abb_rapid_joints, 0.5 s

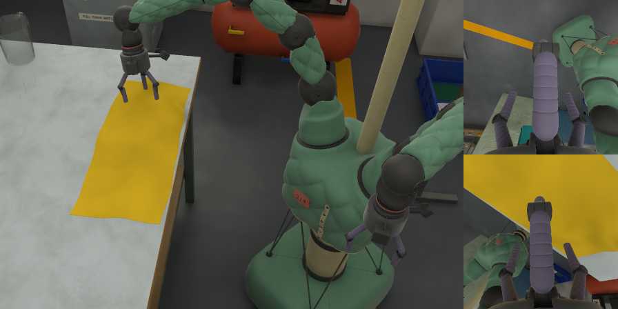R joints 42 13 16 72 1 75 -62, 431 -534 935, 7 30 -95, 34 -90 -26, 98. L joints 3 -3 -7 117 -21 72 4, 369 301 1045, 0 0 -100, 0 -100 0, 102. Torso joints 95. Camera 1048 569 2027, -46 -50 -73, -77 64 4
T_ROB_R: MoveAbsJ [41.9,13.4,15.8,71.7,0.8,74.5,-62.4], vmax, fine, tool0;
T_ROB_R: g_MoveTo 97.6;
T_ROB_L: MoveAbsJ [2.7,-3.0,-6.5,117.3,-21.2,72.5,3.8], vmax, fine, tool0;
T_ROB_L: g_MoveTo 102.0;
Set_torso [95.3];

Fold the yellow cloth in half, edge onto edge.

T_ROB_R: MoveAbsJ [28.8,13.5,14.5,77.9,-15.8,66.2,-63.1], vmax, fine, tool0;
T_ROB_R: g_MoveTo 101.9;
T_ROB_L: MoveAbsJ [2.7,-3.0,-6.5,117.3,-21.1,72.4,3.8], vmax, fine, tool0;
